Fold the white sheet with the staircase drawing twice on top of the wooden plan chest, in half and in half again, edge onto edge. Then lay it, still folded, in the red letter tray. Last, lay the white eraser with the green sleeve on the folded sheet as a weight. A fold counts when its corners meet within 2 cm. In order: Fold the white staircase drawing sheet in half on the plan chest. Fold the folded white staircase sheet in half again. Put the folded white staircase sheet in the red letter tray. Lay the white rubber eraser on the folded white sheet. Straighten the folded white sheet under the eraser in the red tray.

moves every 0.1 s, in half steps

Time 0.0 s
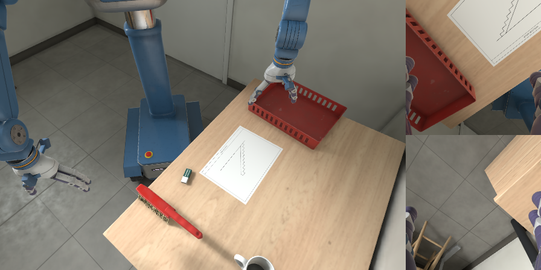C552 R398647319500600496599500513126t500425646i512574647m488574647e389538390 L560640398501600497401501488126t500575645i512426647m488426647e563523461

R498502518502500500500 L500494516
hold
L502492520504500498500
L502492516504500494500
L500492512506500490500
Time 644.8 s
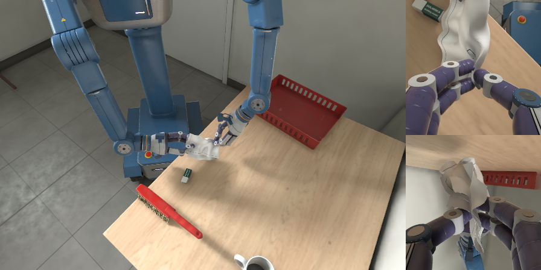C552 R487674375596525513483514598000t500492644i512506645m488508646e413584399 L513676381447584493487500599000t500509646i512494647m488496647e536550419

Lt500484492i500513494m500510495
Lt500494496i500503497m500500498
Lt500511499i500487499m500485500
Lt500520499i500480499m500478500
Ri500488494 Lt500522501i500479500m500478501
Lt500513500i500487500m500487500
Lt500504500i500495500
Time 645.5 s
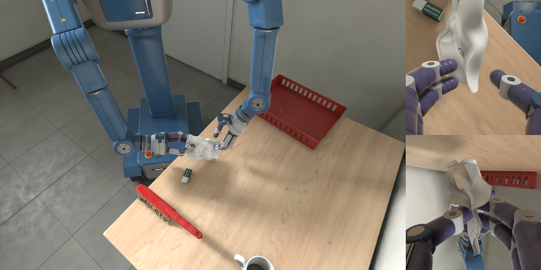C552 R487674375596524513484514598000t500492644i512506645m488507645e413584399 L513676381447584493487500599039t500529646i512473647m488473647e536550419

Lm500499500
L496494504
L482482502
L468472501
L458472501500498496500
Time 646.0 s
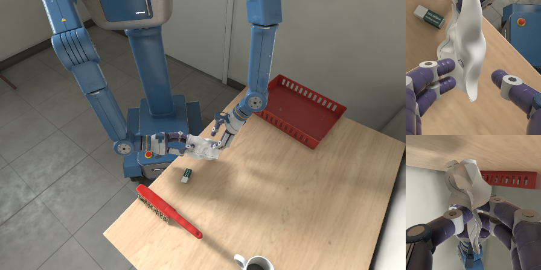C552 R487674375596525513484514598000t500492644i512506645m488507645e413584399 L509673380447584493487500599040t500529645i512472647m488472647e534547418

L458480499500494496500
L464486499500494496500
L474492500500496496500
L486496502
hold
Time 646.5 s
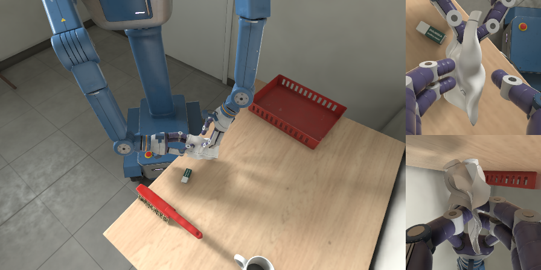C552 R487674375596524513484514598000t500492644i512506645m488507645e413584399 L501670379450586492483500599040t500529645i512472647m488472647e528542416

hold
L500500502t500498500i500502500m500503500
L500502500t500495500i500505500m500505500
Lm500505500
Lt500495500i500505500m500505500
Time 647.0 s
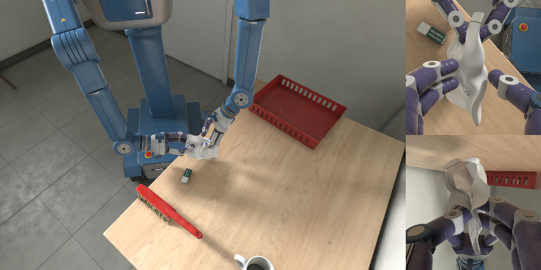C552 R487674375596525513484514598000t500492644i512506645m488507645e413584399 L501670379450586491483500599032t500525645i512476646m488476647e528542415

Lt500495500i500505500m500505500
Lt500495500i500505500m500505500
Rt500517491 Lt500495500i500505500m500505500
Lt500495500i500505500m500505500
Lt500495500i500505500m500506500
Lt500495500i500505500m500506500
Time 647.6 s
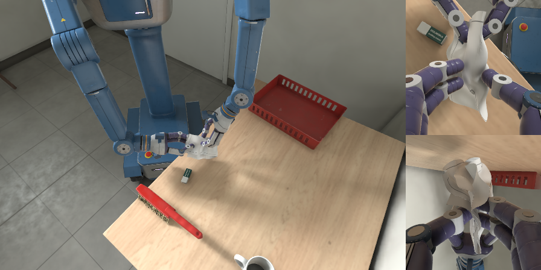C552 R487674375596524513483514598000t500492644i512506645m488508646e413584399 L501670379450586491483500599019t500518646i512482647m488482647e528542415

Lt500494500i500506500m500506500
Lt500494499i500506499m500507499
Lt500493499i500507499m500508499
Lt500493499i500507499m500508499
Lt500498499i500507499m500507499
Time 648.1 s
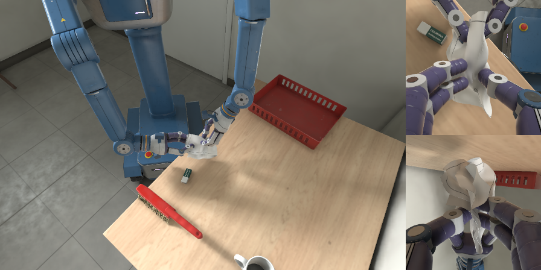C552 R487674375596524513484514598000t500492644i512506645m488508646e413584399 L501670379450586491483500599009t500513646i512485648m488488648e528542415

Li500507499m500508499
Li500508499m500507499
Li500507499m500507499
Li500508499m500507499
Li500508499
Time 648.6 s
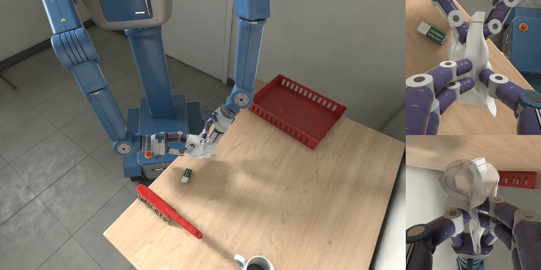C552 R487674375596524513483514598000t500492644i512506645m488508646e413584399 L501670379450586491483500599004t500515646i512491648m488495648e528542415

Li500508499m500505499
Lt500494498i500506497m500505498
Lt500488496i500510495m500509496
Lt500483493i500513493m500513494
Lt500483492i500513493m500514493
Li500513494
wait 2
Lt500489495i500507496m500508496
Lt500501498i500494499m500493499
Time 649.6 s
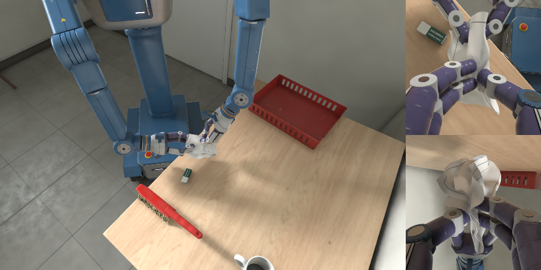C552 R487674375596524513483514598000t500492644i512506645m488508646e413584399 L501670379450586491483500599000t500512646i512496647m488498647e528542415

Lt500512500i500482500m500480500
Lt500516501i500479500m500479500
Lt500514501i500482500m500478500
Lt500506500i500491500m500489500
Li500497500m500496500
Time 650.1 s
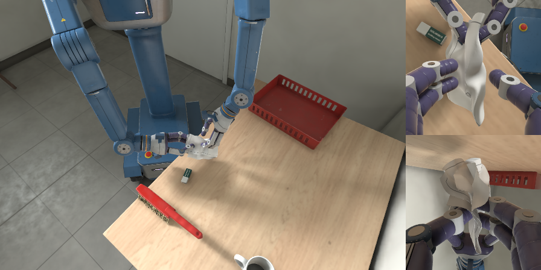C552 R487674375596524513484514598000t500492644i512506645m488507646e413584399 L501670379450586492483500599036t500527646i512474646m488473647e528542415

hold
L510484506500498502500i500501500m500501500
L526464508500498504500
L534454509498500504500
L530460512498500504500
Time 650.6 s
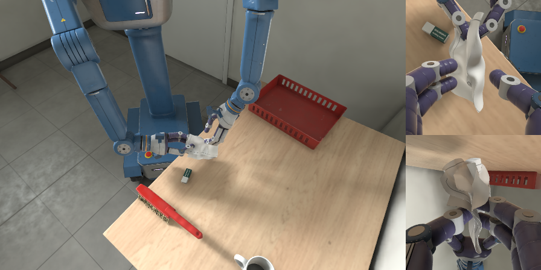C552 R487674375596524513484514598000t500492644i512506645m488507646e413584399 L505665380448585491483500599036t500527645i512474646m488474647e534539420

L520474508
hold
hold
L500498504
L502498506t500498500i500502500m500502500
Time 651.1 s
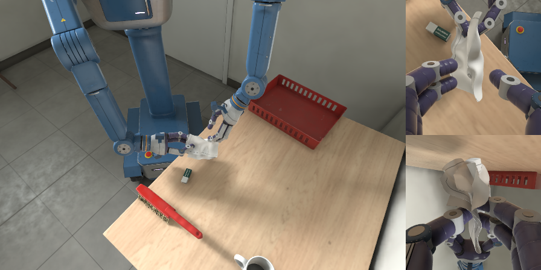C552 R487674375596524513484514598000t500492644i512506645m488507646e413584399 L507661380447584491483500599036t500527645i512474646m488474647e537537423

L514514512498494506500
L530538520496484516500t500499500i500501500m500501500
L534556521494478522500t500497499i500502499m500503499
L528562518494478522500t500499500i500501500m500501500
L510554510494482516500t500497500i500502500m500503500
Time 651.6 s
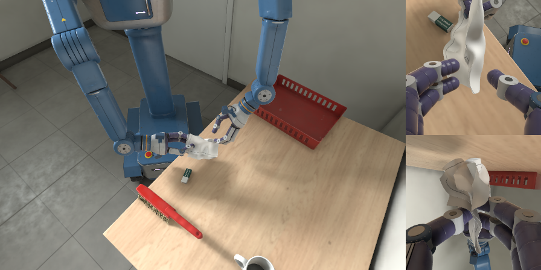C552 R487674375596525513484514598000t500492644i512506645m488507646e413584399 L513672383438576481470500595030t500524645i512477646m488476646e544550425

L494542504494486512500t500492498i500506499m500506499
L490526502496490506500t500500501i500500501m500501500
Lt500502501i500500501
hold
Lt500501500
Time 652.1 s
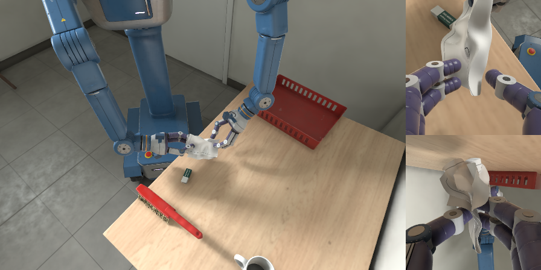C552 R487674375596525513484514598000t500492644i512506645m488507646e413584399 L512678383435571474463500593027t500522645i512478647m488478646e543557423

Lt500497500i500503500m500501501
Lt500495500i500506500m500504500
Lt500495500m500505500
Lt500495500i500506500m500505500
Lt500495500i500506500m500505500
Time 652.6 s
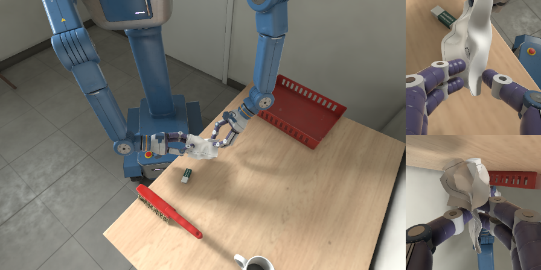C552 R487674375596524513484514598000t500492644i512506645m488507646e413584399 L512678383435572474463500593017t500517645i512484647m488482647e543557423

Lt500495500i500506500m500505500
Lt500495500i500506500m500505500
Lt500495500i500506500m500505500
Lt500494500i500507499m500505500
Lt500494500i500508499m500505500
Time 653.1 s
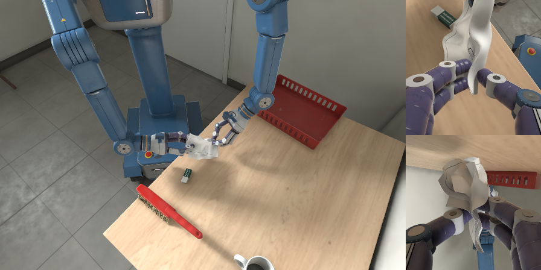C552 R487674375596525513484514598000t500492644i512506645m488508646e413584399 L512678383435572474463500593005t500512647i512490648m488489647e543557423

Lt500498499i500508499m500506500
Li500509498m500507499
Li500504498m500508499
Li500502498m500507499
Lt500495498i500505498m500502499
Lt500492497i500508497m500504497
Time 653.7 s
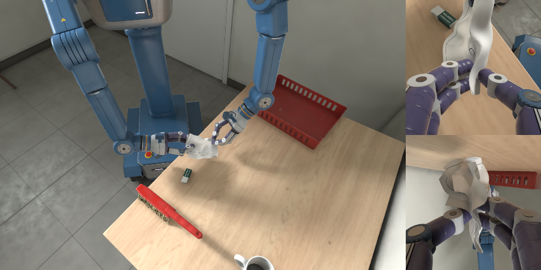C552 R487674375596525513484514598000t500492644i512506645m488508646e413584399 L512678383435572474463500593003t500514647i512493648m488494648e543557423

Lt500489495i500511496m500506496
Lt500488495i500511495m500508496
Li500510496
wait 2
Rt500515492i500489495m500487494
Rt500501498i500502499m500500498
Rt500479502i500522502m500520501
Rt500470502i500526502m500529501
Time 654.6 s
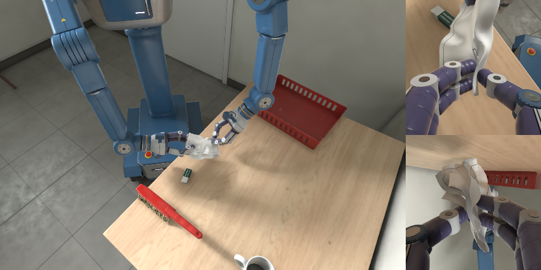C552 R487674375596524513484514598017t500482645i512517646m488517646e413584399 L512678383435572474463500593000t500512646i512496647m488495646e543557423

Rt500469502i500528502m500529501
Rt500482500i500518500
Rt500493500m500508500
hold
hold
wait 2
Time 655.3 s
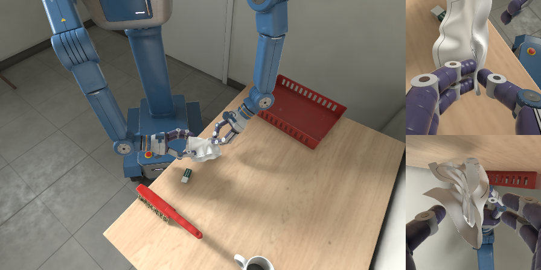C552 R487674375596524513484514598064t500459646i512540647m488540647e413584399 L512678383435572474463500593000t500512646i512496647m488496646e543557423

hold
R498494506
R496494504
R490492504
R484490504
R482490504
hold
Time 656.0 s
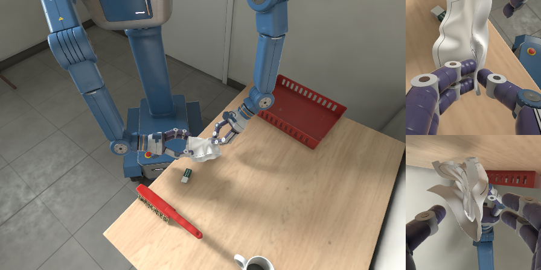C552 R484673375596524512484514598064t500459646i512540647m488540647e412583398 L512678383435572474463500593000t500512646i512496647m488496646e543557423

hold
hold
R488494504494498500500t500501500i500499500
R478492502486496498500t500507499i500495499m500495499
R476490500470492494500t500504500i500496500m500496500
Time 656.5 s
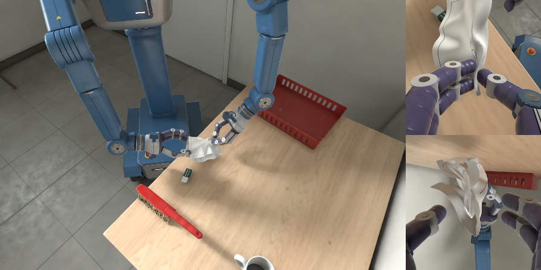C552 R482673374596525513483517597063t500460646i512539647m488540647e411582397 L512678383435572474463500593000t500512646i512496647m488496646e543557423

R478494500452488493500t500508499i500494499m500494499
R484496500430482491500t500499500i500499500m500499500
R490496500414478489500
R496496502408476487500
R498498504406476488500
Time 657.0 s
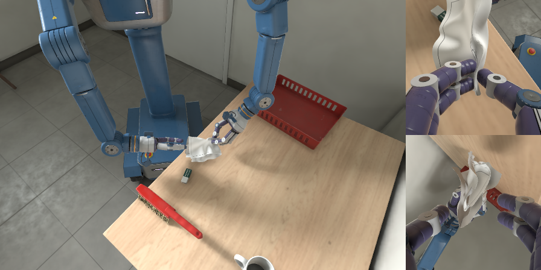C552 R478672373596525513473575561055t500463645i512535646m488536646e408581396 L512678383435572474463500593000t500512646i512496647m488496646e543557423

R498500504404476488500
R500498504404476488500
R500498504404476488500
R500498504406476488500
R500498504404476488500
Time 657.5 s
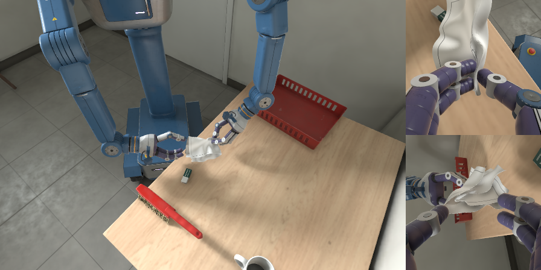C552 R478673373596524512479595475055t500463645i512535646m488536646e408582396 L512678383435572474463500593000t500512646i512496647m488496646e543557423

R500498502404476488500
R500498502406476488500
R498498504404476488500
R498498504404476488500
R500498504406476489500
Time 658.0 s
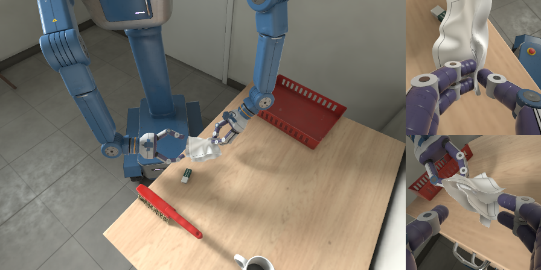C552 R478674372596524512501540409055t500463645i512535646m488536646e408583396 L512678383435572474463500593000t500512646i512496647m488496646e543557423

R500498504404476490500
R500498504408476487500
R506500506424480489500
R512500506444486493500
R522500508466490497500
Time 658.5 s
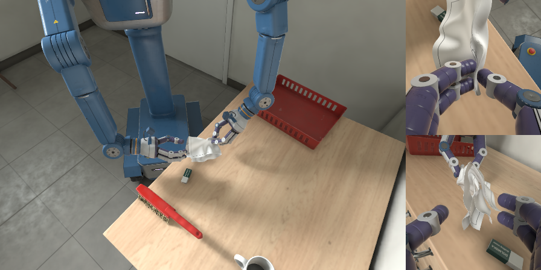C552 R479675372596525512520467408056t500463645i512535646m488536646e408585396 L512678383435572474463500593000t500512646i512496647m488496646e543557423

R530502510484494498500
R530502510494498498500
R522500510
R516498510
R512498508
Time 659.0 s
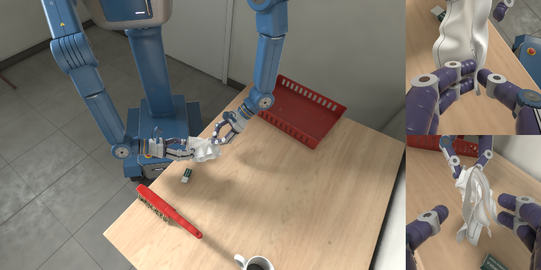C552 R486676373596525513522460411056t500463645i512535646m488536646e411588399 L512678383435572474463500593000t500512646i512496647m488496646e543557423

hold
hold
hold
hold
R512492504490498498500
R522490502482496496500
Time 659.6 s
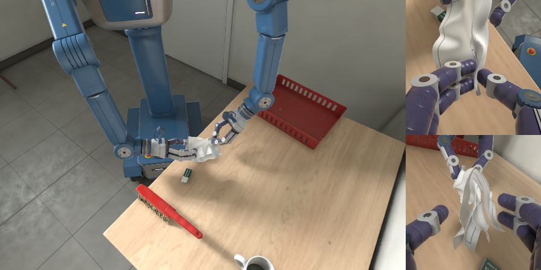C552 R487676373596525513522458412056t500463645i512535646m488536646e412588399 L512678383435572474463500593000t500512646i512496647m488496646e543557423

R518492504
R504494506496498500500
hold
hold
Rt500505500i500496500m500495500
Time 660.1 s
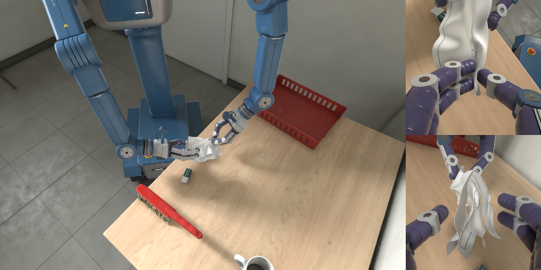C552 R489676372596525513524453415055t500463645i512535646m488536646e413589400 L512678383435572474463500593000t500512646i512496647m488496646e543557423

hold
Ri500496500
Rt500505500i500496500m500495500
Rt500505500i500496500m500495500
Ri500496500m500495500
Rt500505500i500496500m500495500
